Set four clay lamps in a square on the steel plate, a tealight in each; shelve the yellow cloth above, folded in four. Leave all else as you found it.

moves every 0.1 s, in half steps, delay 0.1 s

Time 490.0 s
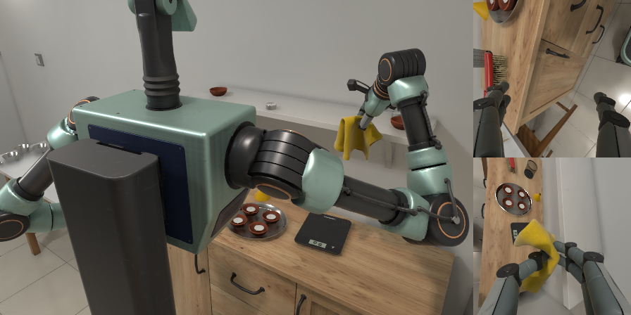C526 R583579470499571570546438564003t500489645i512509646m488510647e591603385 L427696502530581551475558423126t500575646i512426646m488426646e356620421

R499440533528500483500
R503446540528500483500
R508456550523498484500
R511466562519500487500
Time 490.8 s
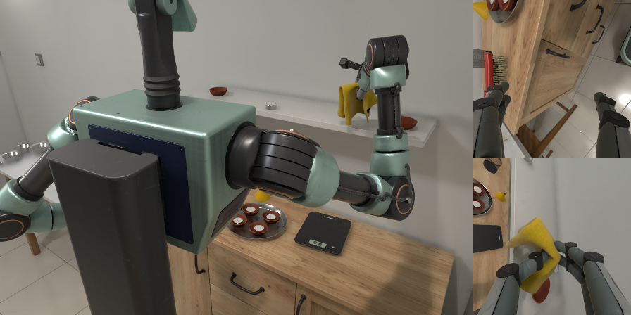C526 R587563493513552584534418546003t500490645i512509647m488510647e581607414 L427696502530581551475558423126t500575646i512426646m488426646e356620421

R503496574486522490500
R504496572486522492500
R506496571483522493500
R509498569483520495500
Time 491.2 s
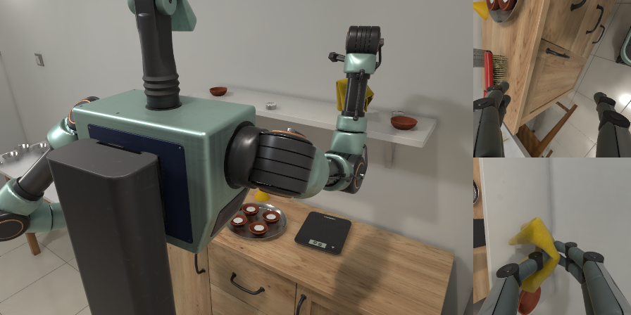C526 R588563509527559576536420549003t500490645i512509647m488510647e563604438 L427696502530581551475558423126t500575646i512426646m488426646e356620421

R507498560482516497500
R508500552482514499500
R507500542484512499500
R506500531485510500500
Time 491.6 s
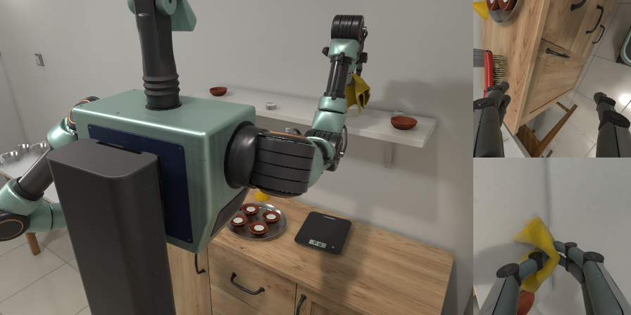C526 R590563521535568564540427555003t500489645i512509646m488510647e552594449 L427696502530581551475558423126t500575646i512426646m488426646e356620421

R505500524489508501500
R503502520491506502500
R504502516492504500500
R504500509494502500500
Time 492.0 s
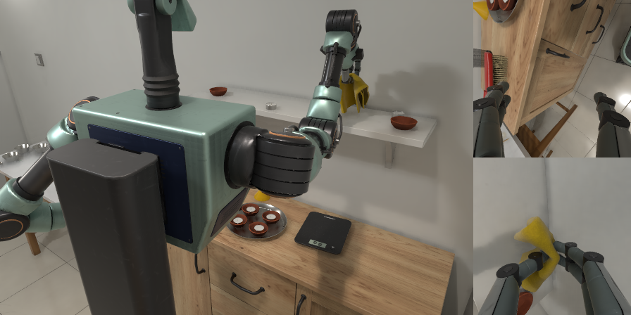C526 R590564527538573557544432559003t500489645i512509646m488510647e549586452 L427696502530581551475558423126t500575646i512426646m488426646e356620421

hold
hold
hold
hold
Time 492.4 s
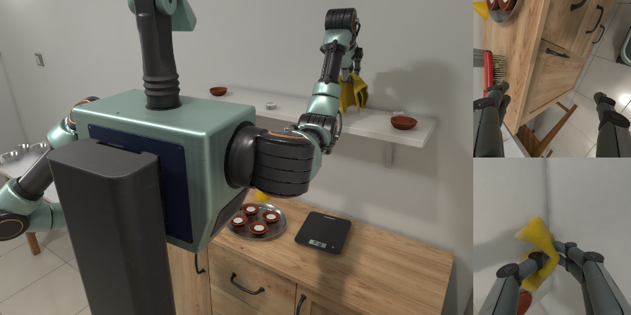C526 R591564528538575555544433560003t500489645i512509646m488510647e549584453 L427696502530581551475558423126t500575646i512426646m488426646e356620421

hold
R503498497
hold
hold
